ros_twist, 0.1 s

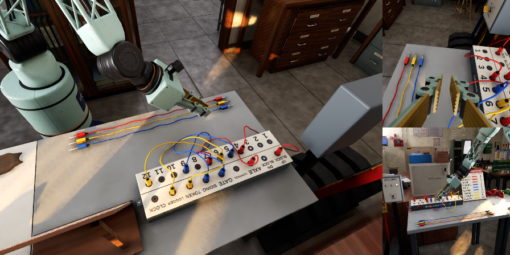R 618 -548 159, 71 -3 -70, -5 -100 0, 19. Base. Camera 361 -997 700, 27 56 -79, 93 -38 5

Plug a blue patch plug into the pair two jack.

twist: {linear: {x: 0.172, y: 0.116, z: -0.090}, angular: {x: -0.04, y: -0.16, z: 0.10}}
gripper: {position: 0.019}
cmd_vel: {linear: {x: 0.000, y: 0.000}, angular: {z: 0.00}}
